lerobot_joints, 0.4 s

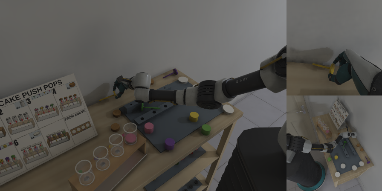R joints 25 31 49 -10 -33 83, 560 -608 52, 50 0 -87, 30 -94 17, 23, tips 15 20 124, 15 71 125, 6 44 64, -10 41 57, -21 41 51. Torso joints 459. Base. Camera 446 299 803, -3 -76 -65, -100 3 1
{"j1.pos": 25.4, "j2.pos": 30.5, "j3.pos": 48.6, "j4.pos": -9.6, "j5.pos": -33.4, "j6.pos": 82.7, "grip.pos": 24, "thumb_x.pos": 14.8, "thumb_y.pos": 20.1, "thumb_z.pos": 124.1, "index_x.pos": 15.0, "index_y.pos": 71.4, "index_z.pos": 125.4, "middle_x.pos": 6.5, "middle_y.pos": 44.0, "middle_z.pos": 63.7, "ring_x.pos": -9.8, "ring_y.pos": 41.1, "ring_z.pos": 57.0, "little_x.pos": -21.5, "little_y.pos": 40.7, "little_z.pos": 51.4, "t1.pos": 459.4, "forward.pos": 0.0, "left.pos": 0.0, "turn_left.pos": 0.0}

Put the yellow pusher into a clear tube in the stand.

{"j1.pos": 20.7, "j2.pos": 33.7, "j3.pos": 66.5, "j4.pos": -3.8, "j5.pos": -47.0, "j6.pos": 79.8, "grip.pos": 8, "thumb_x.pos": 15.1, "thumb_y.pos": 30.3, "thumb_z.pos": 122.6, "index_x.pos": 16.1, "index_y.pos": 61.6, "index_z.pos": 123.5, "middle_x.pos": 6.5, "middle_y.pos": 45.0, "middle_z.pos": 62.9, "ring_x.pos": -10.7, "ring_y.pos": 42.8, "ring_z.pos": 55.3, "little_x.pos": -21.5, "little_y.pos": 41.7, "little_z.pos": 50.5, "t1.pos": 459.4, "forward.pos": 0.1, "left.pos": 0.0, "turn_left.pos": 0.0}
